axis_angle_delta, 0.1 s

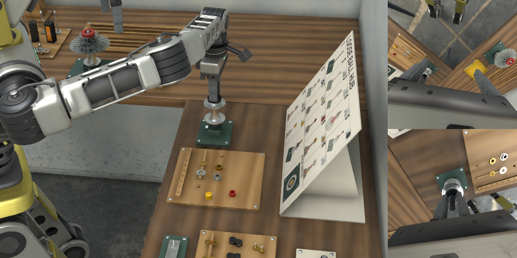R 534 -14 124, 0 0 -100, -58 -81 0, 22. L 318 121 324, 0 0 -100, 0 100 0, 110. Base. Camera 1 -1300 1046, 28 75 -60, 93 -36 -3

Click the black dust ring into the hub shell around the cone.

right position: 0.0 0.0 -1.5; rotation: -0.50 0.86 0.08 0.2
left position: 0.1 0.0 -0.1; rotation: -0.08 1.00 -0.05 0.1
base: 0.0 0.0 0.0
